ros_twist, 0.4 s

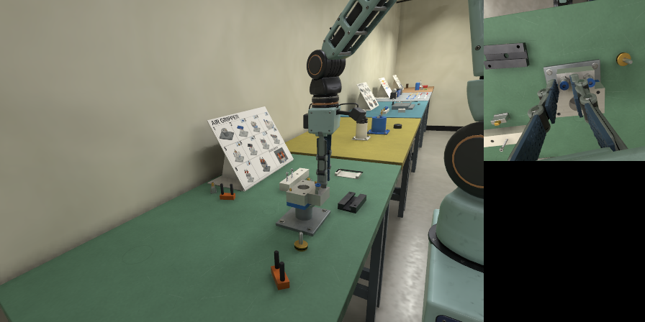R 342 -158 139, 0 0 -100, -13 99 0, 22. Base. Camera 115 488 400, 58 -76 -30, -80 -59 -8

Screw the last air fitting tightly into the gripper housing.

twist: {linear: {x: -0.001, y: -0.001, z: 0.000}, angular: {x: 0.00, y: 0.00, z: 2.08}}
gripper: {position: 0.022}
cmd_vel: {linear: {x: 0.000, y: 0.000}, angular: {z: 0.000}}
